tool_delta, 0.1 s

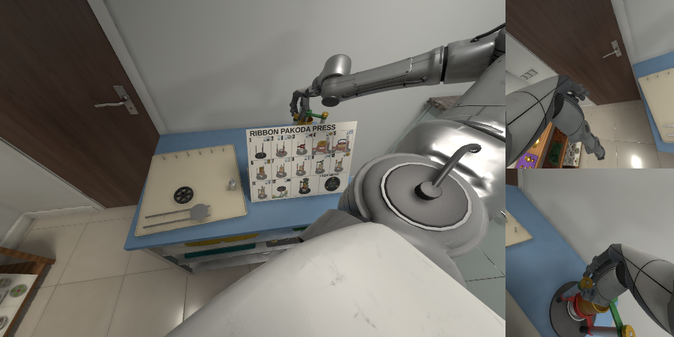R 198 419 648, 1 100 -1, -43 1 90, 19, tips 16 34 134, 26 70 136, 7 68 135, -11 44 67. L -560 175 176, 0 100 0, 57 0 -82, 104, tips 9 10 133, 25 -112 135, 7 -113 135, -11 -113 131. Base. Head -35 50. Camera 641, 0 77 64, 100 0 0

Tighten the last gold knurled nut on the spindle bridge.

R501501500499500547485t500508497i499492497m500497499r500500497 L500500500 B500500500 E500500
